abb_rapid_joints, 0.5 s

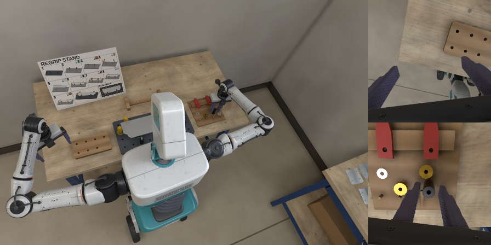R joints 110 90 -115 103 -91 85 -157, 366 -505 29, 0 0 -100, -19 -98 0, 38. L joints 60 81 -34 113 96 -115 52, 354 422 169, 1 0 -100, 35 -94 0, 128. Torso joints 357. Base. Camera -234 197 1328, 39 -32 -87, -40 -90 15
T_ROB_R: MoveAbsJ [110.4,90.1,-115.1,102.6,-91.0,85.3,-156.6], vmax, fine, tool0;
T_ROB_R: g_MoveTo 37.8;
T_ROB_L: MoveAbsJ [59.7,80.8,-34.4,112.9,95.9,-115.0,51.8], vmax, fine, tool0;
T_ROB_L: g_MoveTo 127.8;
Set_torso [357.0];
Set_base [0.0,0.0,0.0];

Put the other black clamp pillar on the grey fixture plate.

T_ROB_R: MoveAbsJ [110.0,90.0,-115.2,102.8,-91.2,84.7,-156.4], vmax, fine, tool0;
T_ROB_R: g_MoveTo 0.0;
